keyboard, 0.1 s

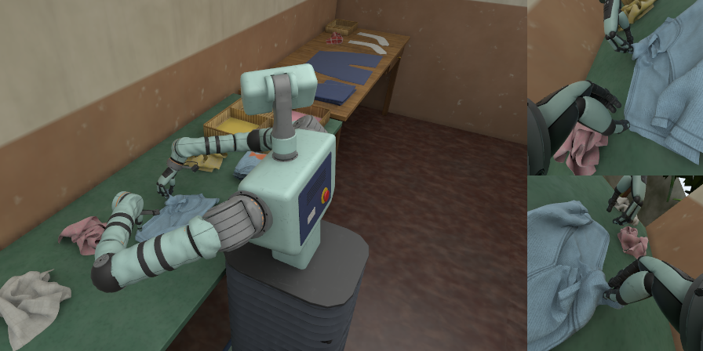R -359 966 1152, -3 100 1, -75 -1 -66, 0, tips 13 30 105, 18 43 106, 2 43 106. L -416 945 961, 0 100 0, 34 0 -94, 25, tips 13 -21 104, 18 -58 105, 4 -58 105. Base. Camera 1016, 1 60 80, 100 -2 0

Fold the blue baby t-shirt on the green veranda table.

R> a7 f6 w3 k1 e2 l1 x1
